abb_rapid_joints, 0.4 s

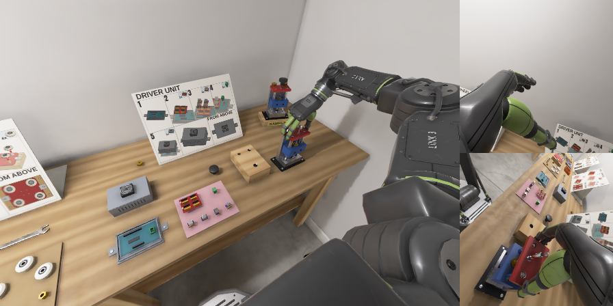R joints 107 68 -124 52 -37 91 67, 439 -517 162, 7 1 -100, 2 100 1, 86, tips 15 -6 125, 24 94 126, 6 95 126, -10 43 56, -22 42 51. L joints 104 56 -34 126 66 -93 106, 398 193 608, 65 -64 -41, -76 -54 -37, 96, tips 15 12 123, 21 -106 124, 4 -106 125, -13 -107 122, -28 -104 102. Torso joints 472. Base. Head -29 45. Camera 93 -39 584, 62 -34 -71, -48 -88 0
T_ROB_R: MoveAbsJ [107.5,68.1,-123.7,51.5,-37.3,90.7,67.2], vmax, fine, tool0;
T_ROB_R: g_MoveTo 85.5;
T_ROB_R: Set_thumb [14.6,-6.0,124.8];
T_ROB_R: Set_index [23.8,94.1,126.4];
T_ROB_R: Set_middle [6.1,94.9,126.1];
T_ROB_R: Set_ring [-9.9,43.2,55.8];
T_ROB_R: Set_little [-21.8,41.6,50.8];
T_ROB_L: MoveAbsJ [104.1,56.2,-33.5,126.5,66.1,-93.2,105.7], vmax, fine, tool0;
T_ROB_L: g_MoveTo 96.0;
T_ROB_L: Set_thumb [15.0,12.0,123.1];
T_ROB_L: Set_index [21.1,-105.6,124.2];
T_ROB_L: Set_middle [4.0,-106.2,125.3];
T_ROB_L: Set_ring [-12.6,-106.9,121.5];
T_ROB_L: Set_little [-28.1,-104.4,102.2];
Set_torso [472.5];
Set_base [0.0,0.0,0.0];
Set_head [-28.6,45.1];

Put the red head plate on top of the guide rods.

T_ROB_R: MoveAbsJ [107.6,68.3,-123.7,51.8,-37.2,90.8,67.3], vmax, fine, tool0;
T_ROB_R: g_MoveTo 90.2;
T_ROB_R: Set_thumb [14.4,-9.3,123.6];
T_ROB_R: Set_index [23.6,96.3,126.4];
T_ROB_R: Set_middle [6.1,98.5,126.1];
T_ROB_R: Set_ring [-10.2,42.6,56.1];
T_ROB_R: Set_little [-21.4,41.6,50.7];
T_ROB_L: MoveAbsJ [104.2,56.2,-33.5,126.5,66.1,-93.3,105.7], vmax, fine, tool0;
Set_base [0.0,-0.2,0.0];
